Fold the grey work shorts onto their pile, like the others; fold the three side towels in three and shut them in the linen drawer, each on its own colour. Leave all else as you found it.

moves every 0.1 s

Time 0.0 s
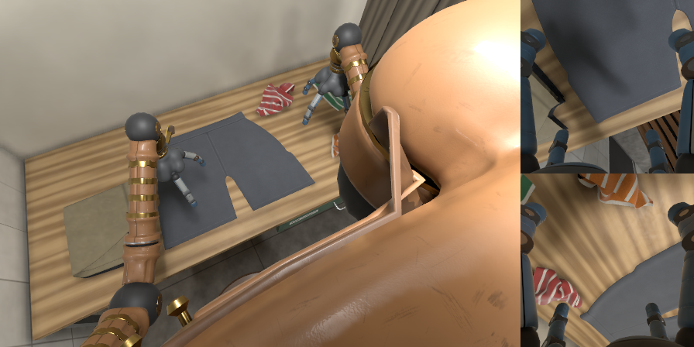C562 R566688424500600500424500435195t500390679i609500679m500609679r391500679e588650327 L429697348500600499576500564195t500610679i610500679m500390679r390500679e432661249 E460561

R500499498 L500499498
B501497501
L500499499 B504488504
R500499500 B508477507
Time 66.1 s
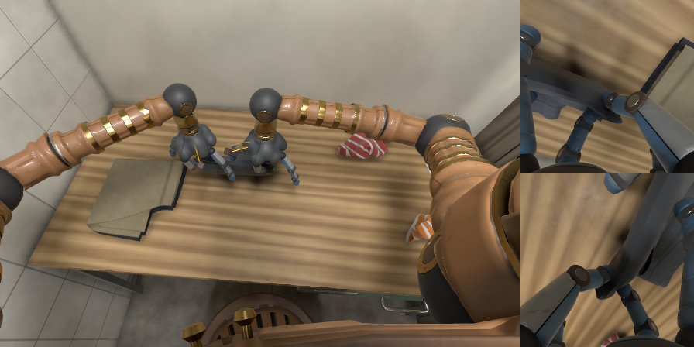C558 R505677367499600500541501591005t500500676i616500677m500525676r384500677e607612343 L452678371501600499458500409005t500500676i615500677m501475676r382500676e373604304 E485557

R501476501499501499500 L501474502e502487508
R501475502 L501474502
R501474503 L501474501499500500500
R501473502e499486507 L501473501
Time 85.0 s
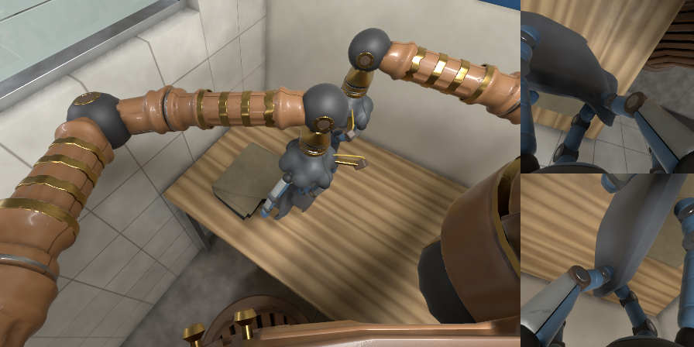C557 R558647373500600500442500582004t500500676i616500677m496525676r384500677e647582318 L529647329499600499557500418004t500500676i615500677m507476676r384500677e426589333 E485557

hold
hold
hold
R500499498 L500499497
R503501495 L503502495
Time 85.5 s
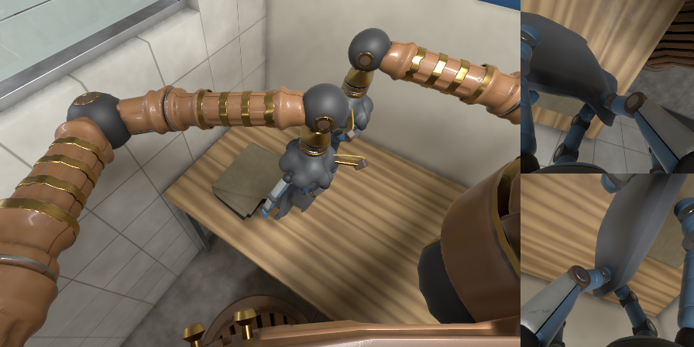C557 R558647372500600500442500582004t500500676i616500677m496525676r384500677e647582318 L529647329499600499557500418004t500500676i615500677m507476676r384500677e426589333 E485557

R507503492 L507506493
R512507489500501500500 L511509490501500499500
R515512488 L513512489
R513515490 L512515489
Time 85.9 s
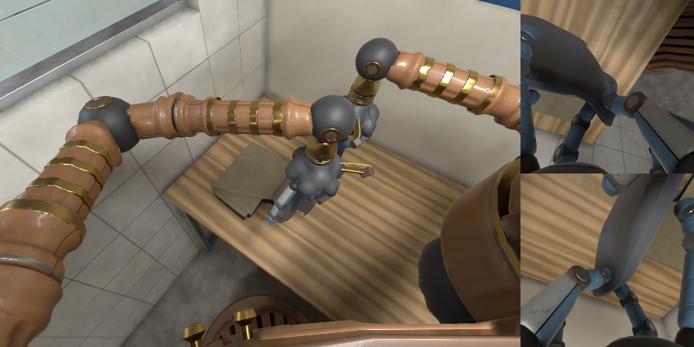C557 R563651369500600500443500582004t500500676i616500677m496525676r384500677e651584312 L533651326500600500557500418004t500499676i615500677m507476676r384500677e430592332 E485557

R508517492 L509517492
R500519498500501499500 L501519498499500498500e498510497
R492519504499501498500 L493520503e489511496
R487517508499500497500 L487518508499500498500e484511495
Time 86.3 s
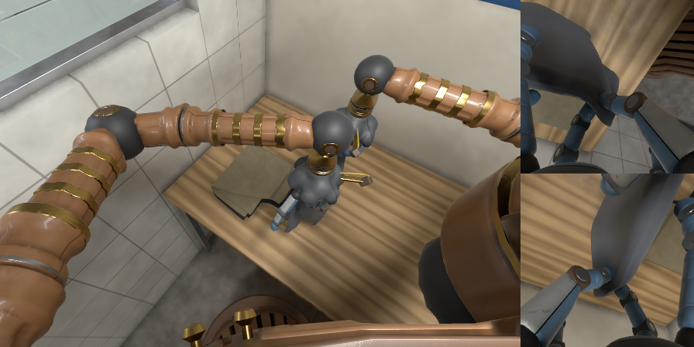C557 R564660368501600499443501582004t500500676i616500677m496525676r384500677e649589312 L534660326501600499557499418004t500499676i615500677m507476676r384500677e429596331 E485557

R485516509 L484516510499500498500e481510494
R485513510499500498500 L484514510499500498500e481509494
R486512509 L486514509499500498500e482509494
R486513509500500499500 L486514509499500498500e483509494
